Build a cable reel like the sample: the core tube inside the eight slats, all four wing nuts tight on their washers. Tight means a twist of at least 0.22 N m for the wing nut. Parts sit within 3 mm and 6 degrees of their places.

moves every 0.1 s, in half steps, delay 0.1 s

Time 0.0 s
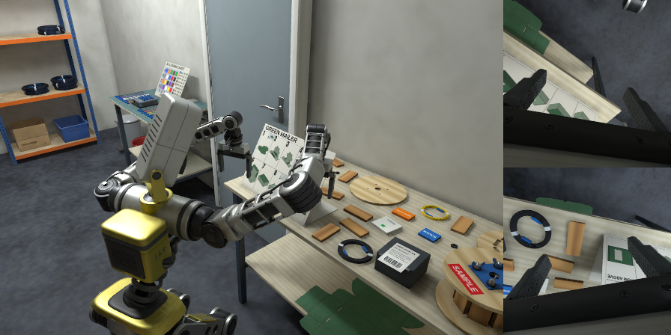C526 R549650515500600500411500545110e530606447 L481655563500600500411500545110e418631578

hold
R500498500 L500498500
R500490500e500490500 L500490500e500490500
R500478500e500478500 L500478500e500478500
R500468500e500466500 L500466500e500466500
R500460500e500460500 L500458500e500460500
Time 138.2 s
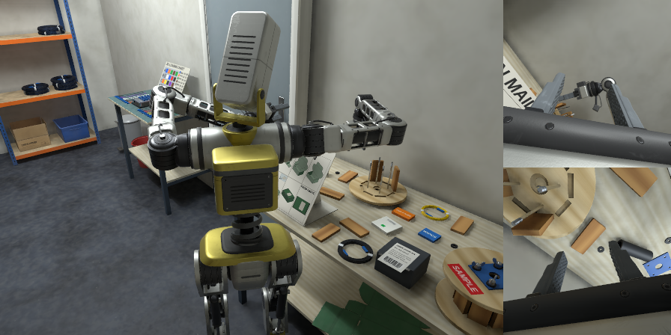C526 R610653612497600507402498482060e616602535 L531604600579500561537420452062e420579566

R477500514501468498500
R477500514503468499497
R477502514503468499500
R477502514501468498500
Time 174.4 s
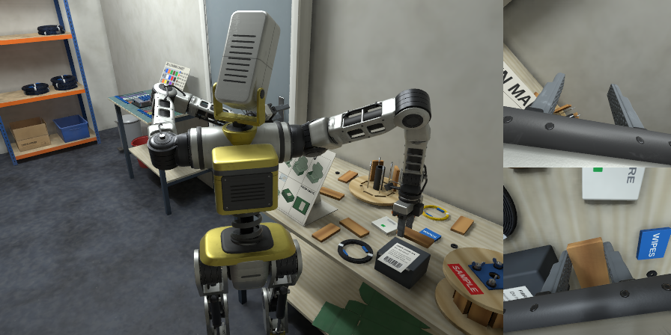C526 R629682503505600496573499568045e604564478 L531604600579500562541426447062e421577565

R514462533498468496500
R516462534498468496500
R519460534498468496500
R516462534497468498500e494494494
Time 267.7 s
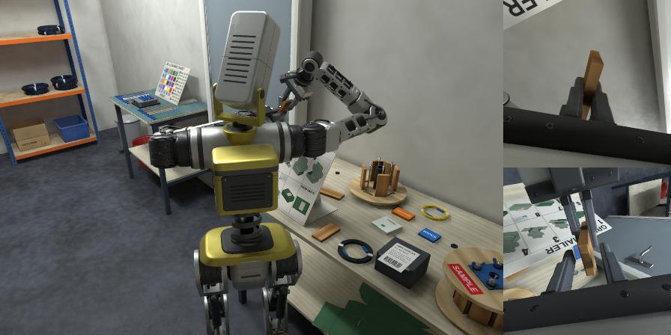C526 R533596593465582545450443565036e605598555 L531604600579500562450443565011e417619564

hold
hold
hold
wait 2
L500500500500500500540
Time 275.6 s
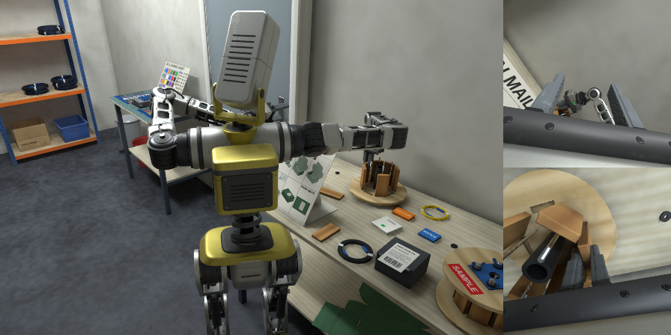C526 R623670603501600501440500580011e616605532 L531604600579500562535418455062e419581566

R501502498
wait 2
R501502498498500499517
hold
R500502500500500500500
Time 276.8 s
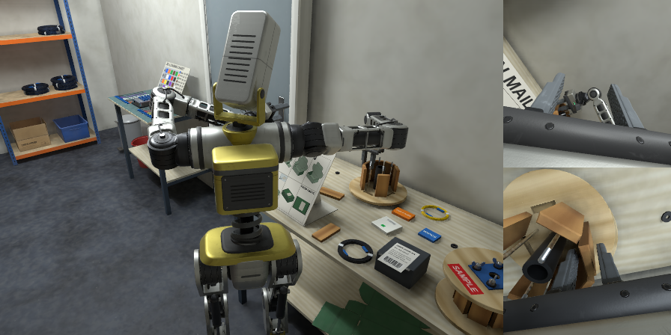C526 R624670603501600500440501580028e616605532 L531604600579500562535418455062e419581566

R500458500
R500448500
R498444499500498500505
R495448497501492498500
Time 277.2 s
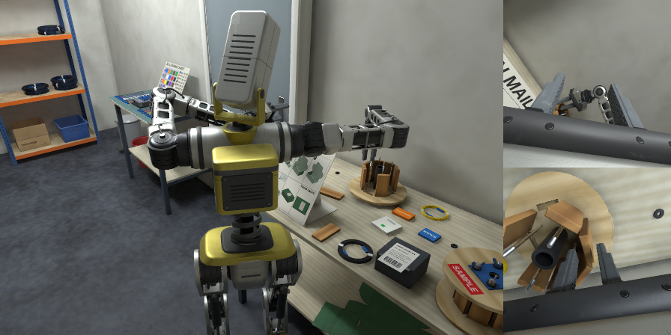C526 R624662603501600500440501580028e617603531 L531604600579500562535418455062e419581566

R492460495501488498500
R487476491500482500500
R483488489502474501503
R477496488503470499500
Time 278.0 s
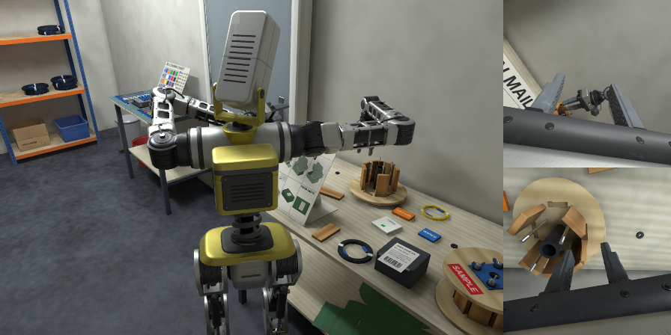C526 R617653599502600504418499557039e618597525 L531604600579500561535418455062e419581566

R475500486503468499503
R475500486503468499500
R475498486503468499503
R474500485503470499500
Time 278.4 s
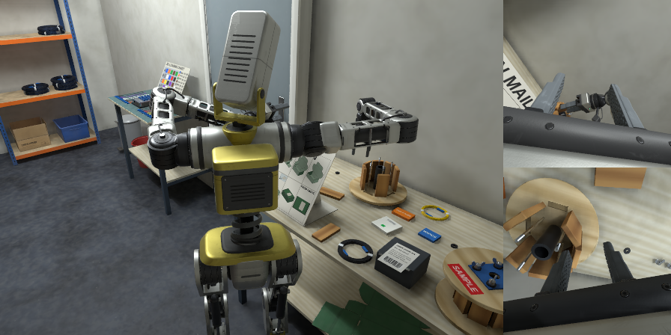C526 R611653596502600506407499536046e619594521 L531604600579500561535418455062e419581566

R475500484502470501503
R476500485502468501500e502494482
R476500485503468499504
R475502486503470499500
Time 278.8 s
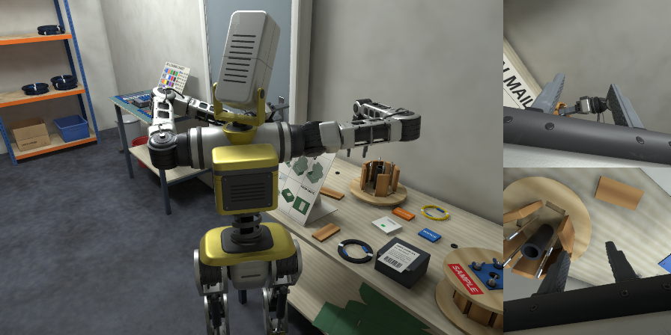C526 R606653593500600508401499513052e619592518 L531604600579500561535418455062e419581566

R475504486503470499500
R479508489503468499500
R480514490503468499500
R482526491502468501500
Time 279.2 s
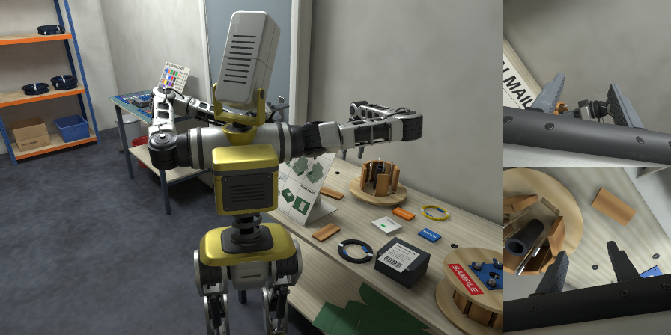C526 R601654590499599511400500490056e619590515 L531604600579500561535418455062e419581566

R484534492502468501505
R484540492503468502500
R485544490503470502496
R485544490502470501500
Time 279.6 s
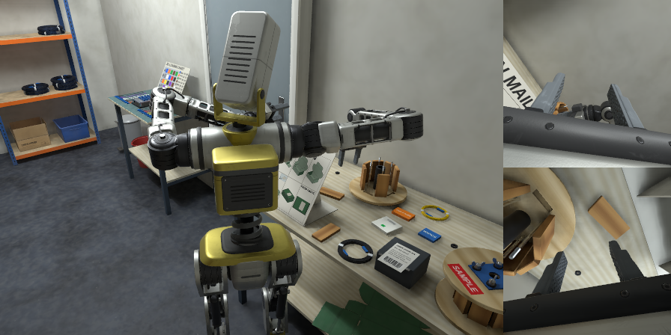C526 R597661589495599512406499466061e619589515 L531604600579500562535418455062e419581566

R483544489502468501500
R483544489503468502500
R485544490503470502500
R485544490503470502500
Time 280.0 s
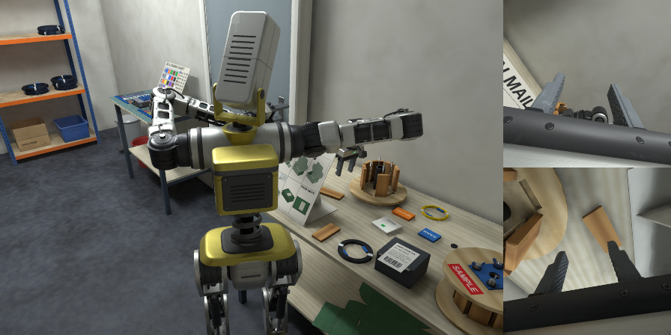C526 R594670586491599512416499446057e619590516 L531604600579500562535418455062e419581566

R485542490503470502500
R488538490502472501500
R488532492502476501500
R492524495502482501500
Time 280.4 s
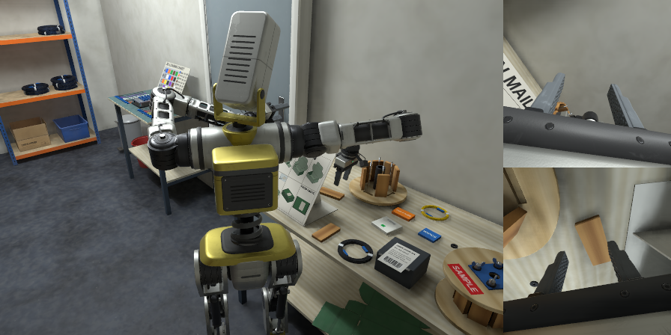C526 R591679584487599511430499428057e619592517 L531604600579500562535418455062e419581566

R496516495500490500500
R499506497501496498500
R498502499
R500500500500500500500
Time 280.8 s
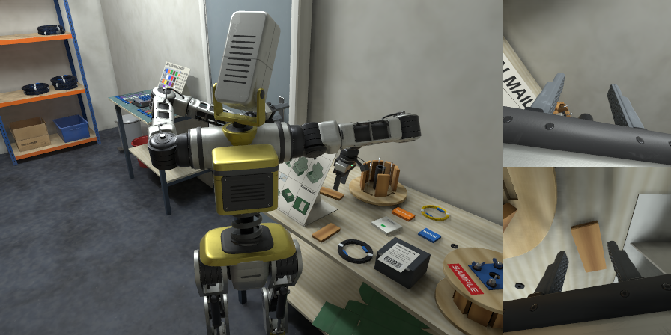C526 R590683583486598511437500422057e619593519 L531604600579500562535418455062e419581566

R500500500
hold
hold
R500504500
R500510500
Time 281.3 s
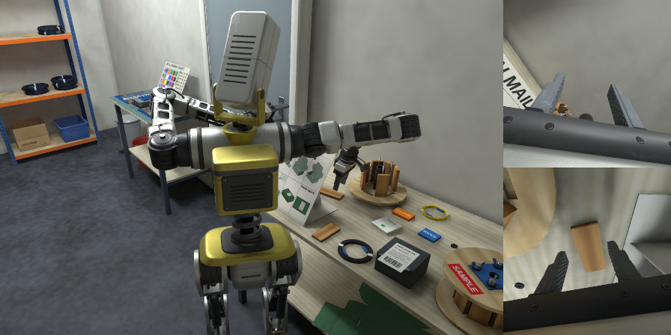C526 R590683583486598511437500422057e619593519 L531604600579500561535418455062e419581566

R501518498
R501524498
R500532500
R501536498
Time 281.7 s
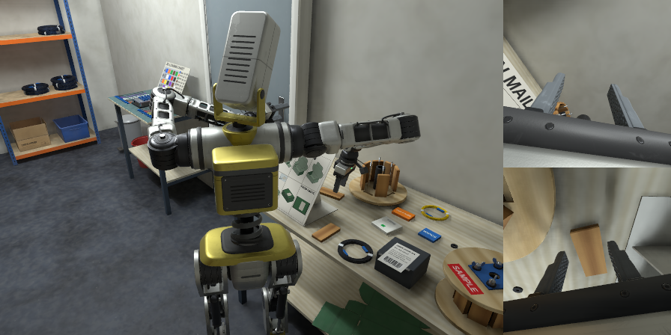C526 R590686583486598511437500422057e619594520 L531604600579500562535418455062e419581566

R501534498
R501528498
R501520498
R500512500
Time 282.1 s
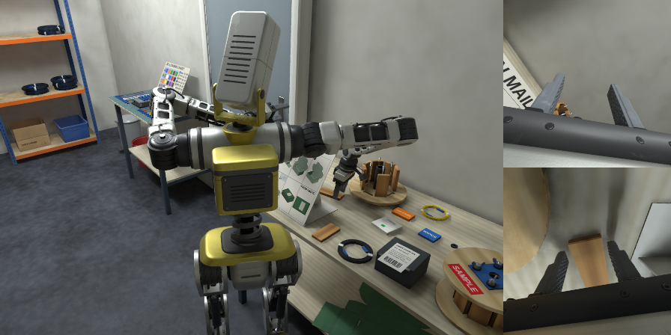C526 R590693583486598511437500422057e619597522 L531604600579500562535418455062e419581566

hold
hold
hold
R500500500500500500460
R500500500500500500460
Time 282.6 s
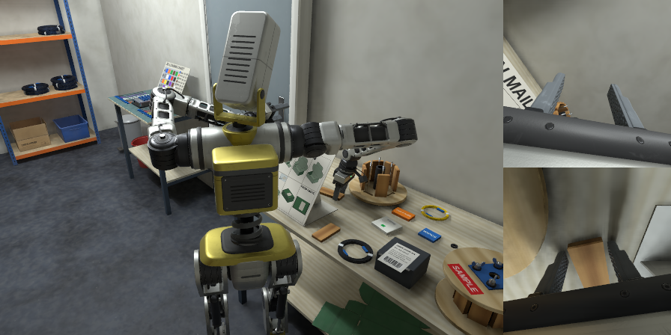C526 R590695583486598511437500422057e619598523 L531604600579500562535418455062e419581566

R500500500500500500460
R500500500500500500490
R500500500500500500490
R500500500500500500490
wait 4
R500494500
R500486500
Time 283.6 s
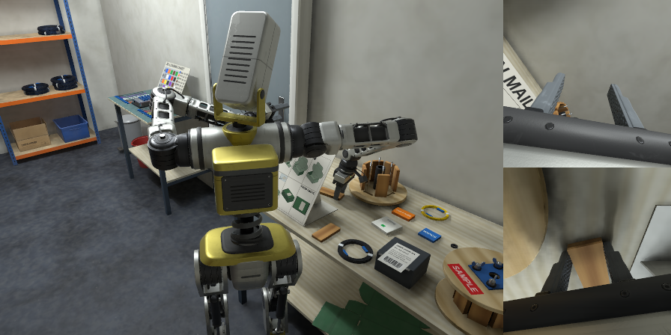C526 R590695583486598511437500422045e619598523 L531604600579500562535418455062e419581566

R501472503
R500462504
R498452506
R499444509500502500500
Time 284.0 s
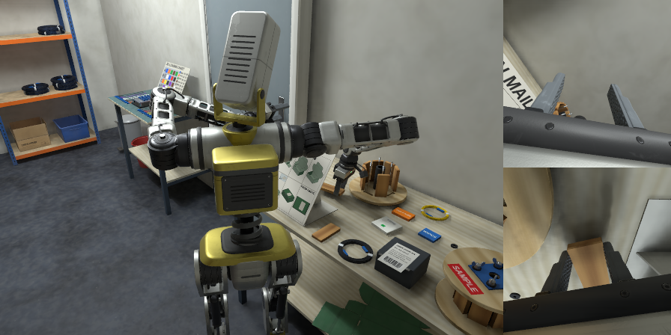C526 R590688583487599511437500422045e619596521 L531604600579500561535418455062e419581566

R498436511500504500500
R499428516500506500500
R498426518499506502500
R497426519499506502500
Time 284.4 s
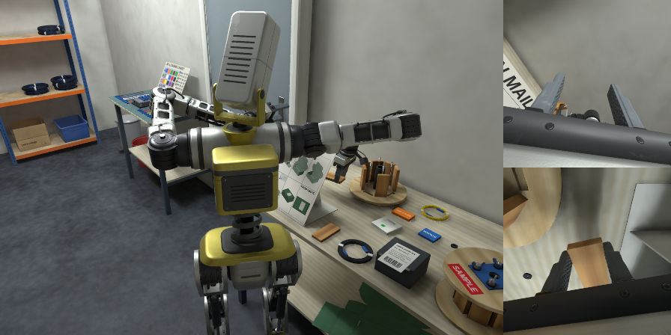C526 R590674586487598512434500424045e619592518 L531604600579500562535418455062e419581566

R496426521502506501500
R493426522502506501500
R489428524502506504500
R487432527506506506500
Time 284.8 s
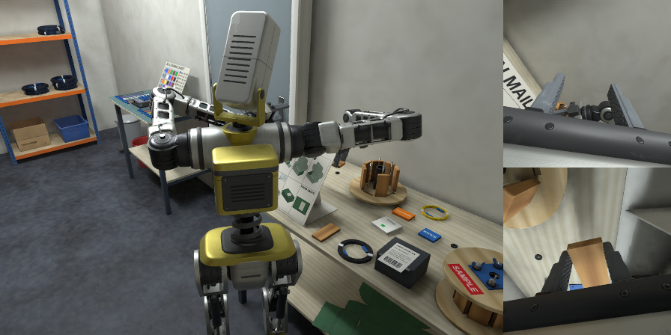C526 R588658590486598513431500427045e619590516 L531604600579500562535418455062e419581566

R482434529509506508500
R477432533511506509500
R473432535511506509500
R474432536511504509500
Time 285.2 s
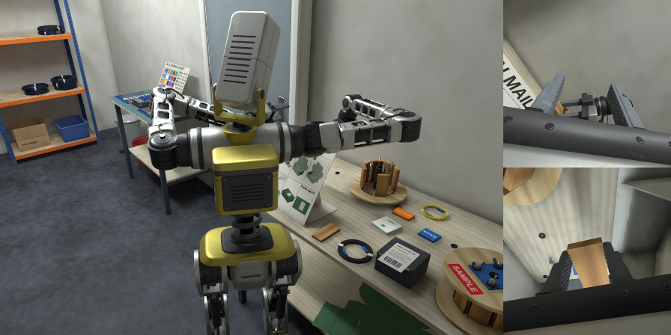C526 R584643597481596520428500431045e619592518 L531604600579500562535418455062e419581566

R474430536511504512500
R476430534511506512500
R474432533512506510500
R470436528512506510500
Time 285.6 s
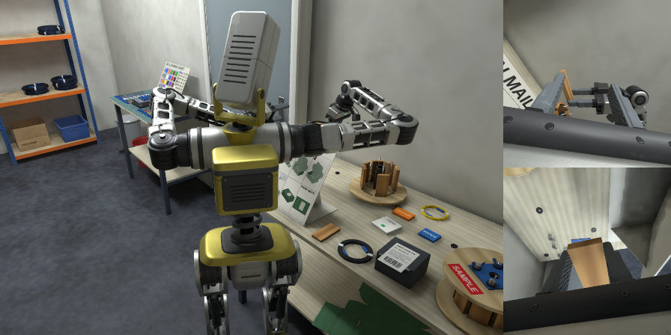C526 R579628604475593528425500434045e619595523 L531604600579500562535418455062e419581566

R462446518514504511500
R452456507516504513500
R439464494516502515500
R432472484516502515500
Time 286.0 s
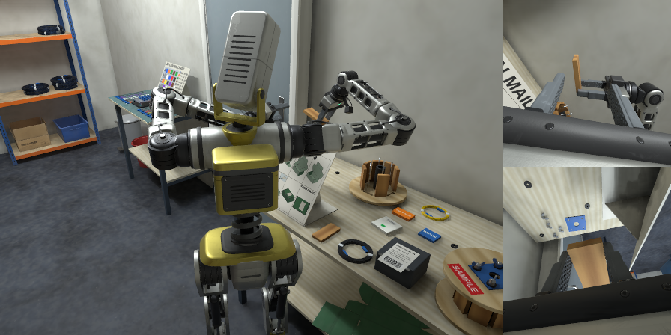C526 R570617608468586539423501436045e618597527 L531604600579500562535418455062e419581566

R427480477518502516500
R426484474518502516500
R430486472516502515500
R436488473514502511500
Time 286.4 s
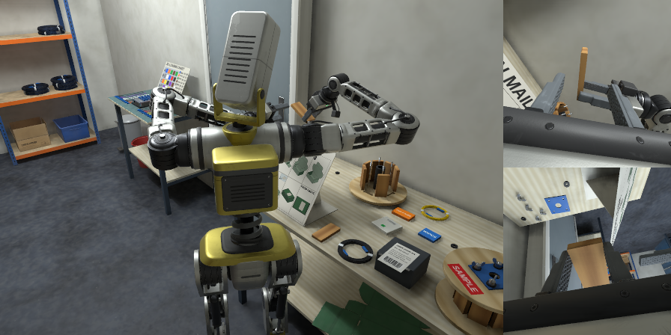C526 R554613603460577550422500437045e619594522 L531604600579500561535418455062e419581566

R445492471511500509500
R453494470506500506500
R459496471503500502500
R460498474
